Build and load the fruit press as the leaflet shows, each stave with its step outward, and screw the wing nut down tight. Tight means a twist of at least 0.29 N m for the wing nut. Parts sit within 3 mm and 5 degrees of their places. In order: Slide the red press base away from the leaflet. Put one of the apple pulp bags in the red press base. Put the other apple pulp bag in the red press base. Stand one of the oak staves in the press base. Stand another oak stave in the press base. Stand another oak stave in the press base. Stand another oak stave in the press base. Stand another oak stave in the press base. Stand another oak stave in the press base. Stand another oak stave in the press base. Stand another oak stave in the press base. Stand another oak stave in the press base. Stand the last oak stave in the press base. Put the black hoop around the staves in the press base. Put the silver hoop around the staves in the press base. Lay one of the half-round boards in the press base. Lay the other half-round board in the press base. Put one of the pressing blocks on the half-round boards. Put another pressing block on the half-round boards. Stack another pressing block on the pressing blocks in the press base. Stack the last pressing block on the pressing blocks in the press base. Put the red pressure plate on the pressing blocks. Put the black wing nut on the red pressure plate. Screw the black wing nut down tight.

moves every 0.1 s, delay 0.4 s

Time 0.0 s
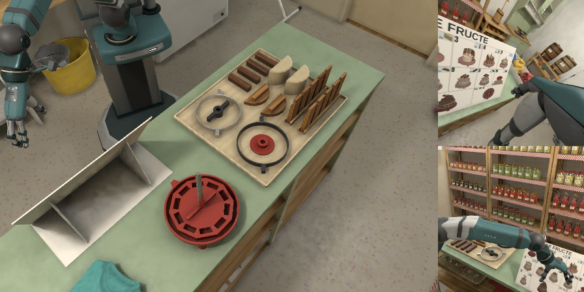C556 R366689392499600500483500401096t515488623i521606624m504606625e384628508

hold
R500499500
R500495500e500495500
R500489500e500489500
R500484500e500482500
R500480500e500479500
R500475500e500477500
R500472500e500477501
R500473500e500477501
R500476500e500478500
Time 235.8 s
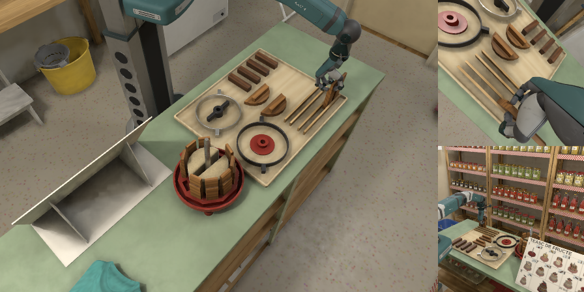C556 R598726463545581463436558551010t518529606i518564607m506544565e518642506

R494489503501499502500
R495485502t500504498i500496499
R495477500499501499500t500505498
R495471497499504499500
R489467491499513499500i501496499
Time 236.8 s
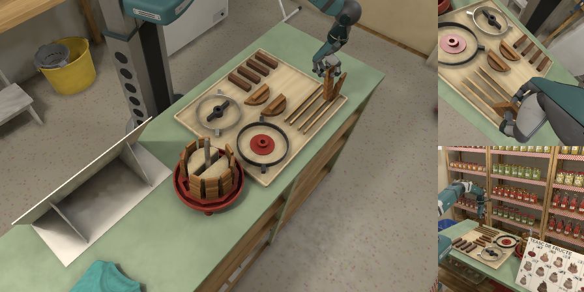C556 R589707461537583458443556560008t518531606i518562608m506545563e513621506

R465488478499535500500
R465490477499535500500
R465491476499536499500
R465491475499536499500
R465490476499536499500
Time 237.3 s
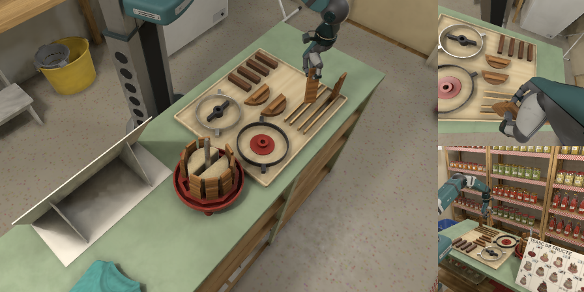C556 R569699448506581441489559580008t518531607i518561608m506545563e503608502

R466490476499536499500
R466491475499536499500
R466492474499535499500
R466491474500535499500
R466489474499536499500
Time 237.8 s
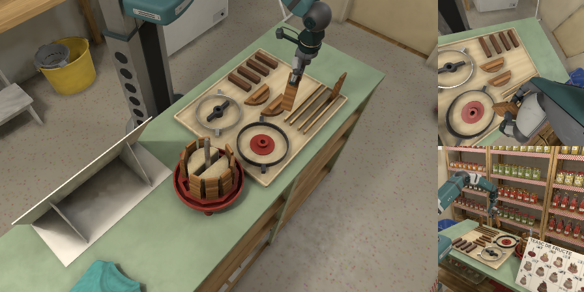C556 R550695436470580447540560569008t518531607i518561608m506545563e495603496

R466489474499536499500
R465489475499535499500
R466490474499535499500
R466489472499536499500
R466490473499536498500
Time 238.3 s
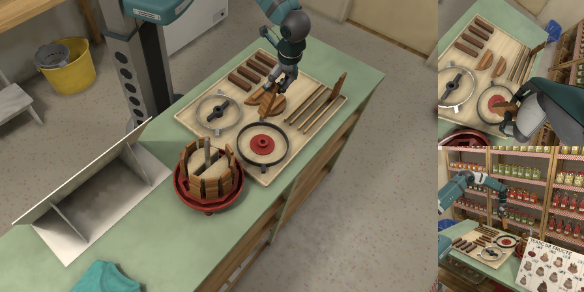C556 R531690423446580474574560530008t518531607i518561608m506545563e486601489

R464490474499535498500
R462490475499535498500
R461489474499535498500
R461490474499535498500
R461491475499535498500
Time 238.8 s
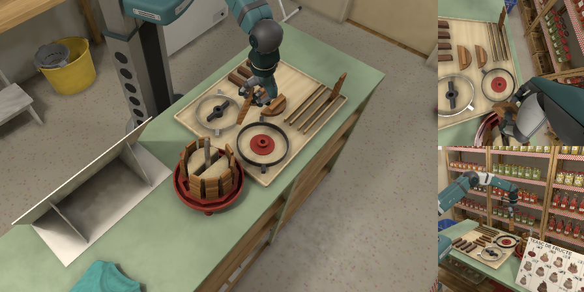C556 R513685411444582510579557479008t518531607i518561608m506545563e476601482

R461493474499536498500
R461494473499536498500
R461496472499535497500
R461497472498535497500
R461498473498535497500
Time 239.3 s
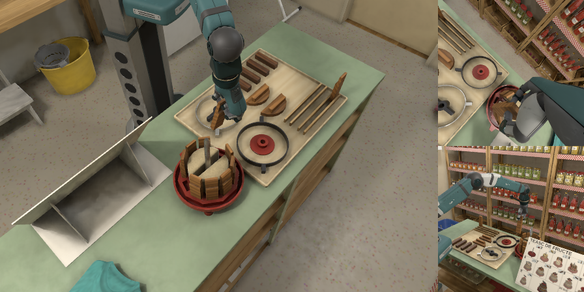C556 R494680399464584540553554434008t518531607i518561608m506545563e465602476

R461500474498535497500
R462502474498535497500
R463503474498535496500
R465506474498535496500
R467510475498536496500
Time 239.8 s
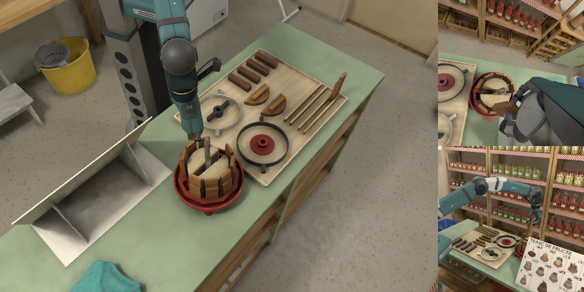C556 R475679385498586551506551414008t518531607i518561608m506545563e455607470

R473520478499536496500
R479531482499535496500
R490542488500533496500
R499548493500529496500
R507544499499521497500
